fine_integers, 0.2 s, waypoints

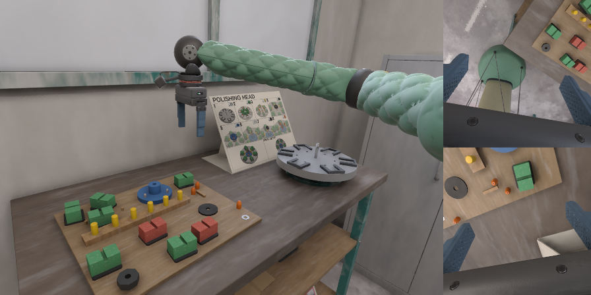R 679 -536 204, 0 1 -100, 87 -49 -1, 110. L 641 -24 443, 0 0 -100, 0 -100 0, 110. Camera 272 71 401, 42 -84 -33, -89 -46 4
67868,-53626,20398,-26986,-15803,-67,11000,64119,-2427,44297,-31395,1,20,11000

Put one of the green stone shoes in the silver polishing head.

68222,-53310,20430,-26901,-16163,-25,11000,64133,-2418,44301,-31408,3,7,11000
